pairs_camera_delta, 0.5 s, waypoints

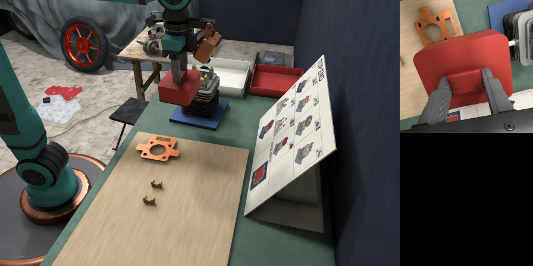R -54 -161 860, 0 77 64, 32 -61 73, 40. Camera 1442, 0 -77 -63

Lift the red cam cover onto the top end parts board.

position x=-69 y=+156 z=-113 rotation rx=-0.6 ry=-0.1 rz=+0.1 grip=-40
